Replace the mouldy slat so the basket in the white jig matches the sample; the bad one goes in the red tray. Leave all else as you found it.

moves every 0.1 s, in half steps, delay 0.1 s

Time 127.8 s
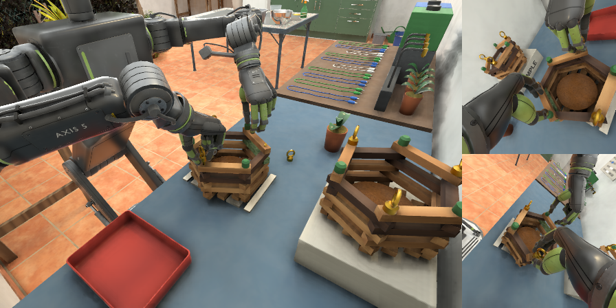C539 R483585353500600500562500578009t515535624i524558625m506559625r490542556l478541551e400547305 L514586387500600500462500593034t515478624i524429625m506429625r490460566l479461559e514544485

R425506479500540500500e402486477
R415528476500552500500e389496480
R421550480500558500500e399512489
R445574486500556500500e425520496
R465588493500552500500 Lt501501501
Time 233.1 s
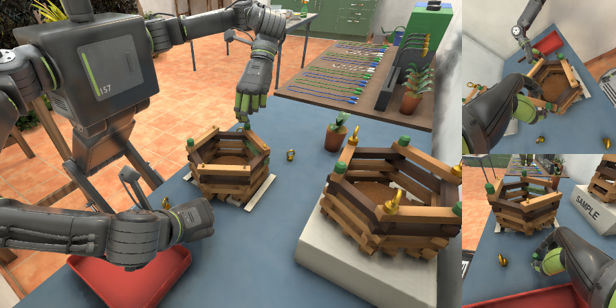C539 R476617334475586545588500548006t515530624i516559625m507544567r490541560l478540554e394567305 L511582392500600499539501592033t515477625i523429625m506429625r490460566l479461559e513539487

hold
hold
R498502501
R500506500
R501508502
R499506503
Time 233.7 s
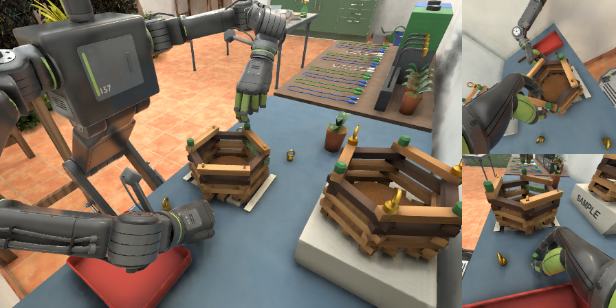C539 R476619334475586545588500548006t515530624i516559625m507544567r490541560l478540554e395568306 L511582392500600499539501592033t515477625i523429625m506429625r490460566l479461559e513539487

R498506501
R498498501
hold
hold
hold
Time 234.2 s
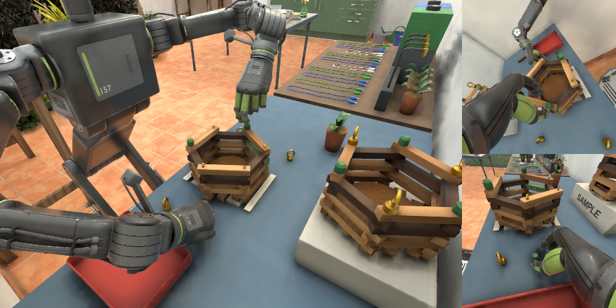C539 R476619334475586545588500548006t516530624i516559625m507544567r490541560l478540554e395568306 L511582392500600499539501592033t515477625i523429625m506429625r490460566l479461559e513539487

hold
hold
Rt500504499i501497499m500500499
Rt500501500i500499500m500500499
R498496501t500499500i500501500m500500501
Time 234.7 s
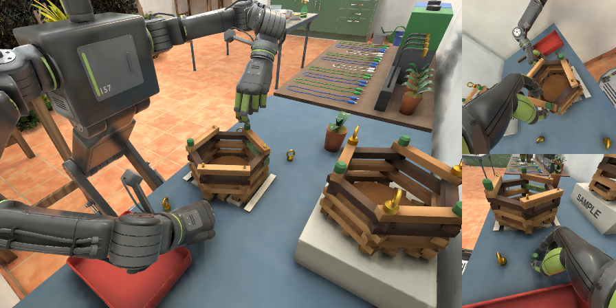C539 R476619334475586545588500548007t516530624i516559626m507544567r490541560l478540554e395568306 L511582392500600499539501592033t515477625i523429625m506429625r490460566l479461559e513539487

Rt500496500i499503500m500500501
Rt500494500i499506500
Ri499507500m500500502r500500502l500499502
Rt499500500i500505500m500499504r500499505l501498503
Rt500502500
